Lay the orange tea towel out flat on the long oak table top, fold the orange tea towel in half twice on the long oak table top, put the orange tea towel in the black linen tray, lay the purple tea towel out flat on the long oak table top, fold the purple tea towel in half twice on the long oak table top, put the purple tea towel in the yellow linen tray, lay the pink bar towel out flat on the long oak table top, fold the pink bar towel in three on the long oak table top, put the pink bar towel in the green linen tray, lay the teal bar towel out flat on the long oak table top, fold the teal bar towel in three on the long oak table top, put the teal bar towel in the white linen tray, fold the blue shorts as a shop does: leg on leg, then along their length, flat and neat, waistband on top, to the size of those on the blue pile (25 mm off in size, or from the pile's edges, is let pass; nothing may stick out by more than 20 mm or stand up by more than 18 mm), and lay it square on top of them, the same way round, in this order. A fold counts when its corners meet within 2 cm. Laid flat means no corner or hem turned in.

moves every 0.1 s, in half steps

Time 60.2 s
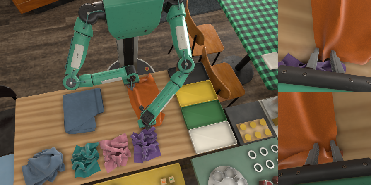C566 R497824402500600500403500477029e407761382 L523824325500600500597500523029e577736394

hold
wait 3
R500504502500500500497 L502508502500500500497
R500504502500500500496 L502508502500500500508
L502508504500498500497
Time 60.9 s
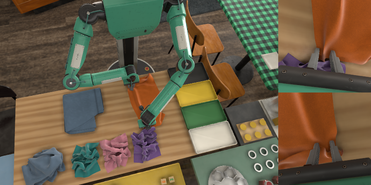C566 R497824402500600500403500477026e407761382 L523824325500600500597500523027e577736394

R498504502500500502497
hold
R500504502500500502497 L502508502500500500497
hold
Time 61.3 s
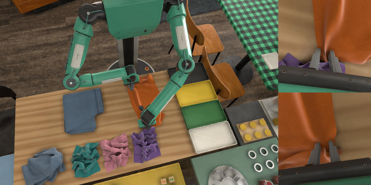C566 R497824402500600500403500477021e408761382 L523824325500600500597500523021e577736394

R498504502500500500497 L502508504500500500497
Re500494496
R498504502500500502497 L500508502502500500497
hold
